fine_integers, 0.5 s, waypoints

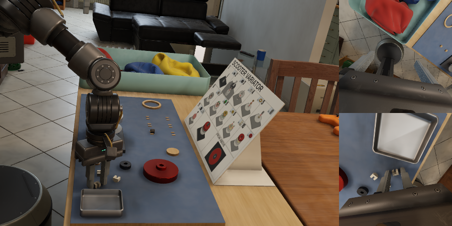R 170 -784 29, 0 1 -100, -99 -13 0, 28. L 386 -28 324, 0 0 -100, 0 -100 0, 110. Base. Camera -190 -1580 623, 52 75 -40, 85 -52 13
16965,-78423,2947,-23578,20669,53,2785,38576,-2825,32444,-31393,4,23,11000,0,0,0

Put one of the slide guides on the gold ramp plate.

16960,-78421,2947,-23579,20673,47,1961,38592,-2770,32462,-31394,4,23,11000,1,7,-2
